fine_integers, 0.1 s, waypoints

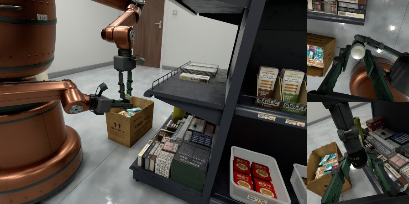R 489 237 464, 28 91 -32, 95 -30 0, 37. L 488 239 522, 0 0 -100, -14 -99 0, 35. Camera 906 -386 802, -36 85 -40, 91 41 5
48865,23688,46354,-16958,-12472,-12232,3669,48812,23886,52247,-31327,2246,-71,3505

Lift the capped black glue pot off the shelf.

48805,23680,46416,-16734,-12605,-12120,11,48762,23895,52098,-31323,2514,-7,5526
